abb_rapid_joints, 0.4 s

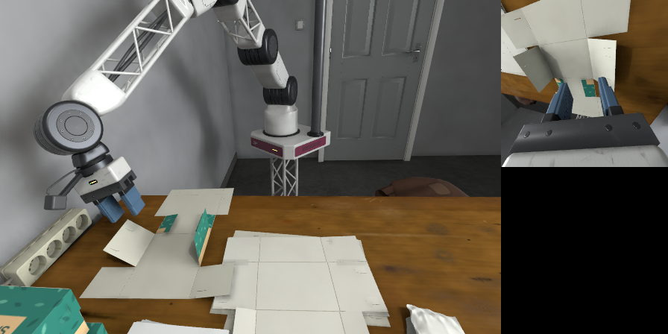R joints -25 49 -2 76 19 66 -32, 962 500 108, -23 21 -95, 71 -63 -32, 44. Camera 1018 1030 403, -54 -73 -43, -78 62 -7
MoveAbsJ [-25.0,49.2,-1.8,75.6,18.6,65.5,-32.2], vmax, fine, tool0;
g_MoveTo 44.2;

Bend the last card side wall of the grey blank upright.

MoveAbsJ [-22.5,52.1,-1.8,72.2,19.4,67.5,-34.8], vmax, fine, tool0;
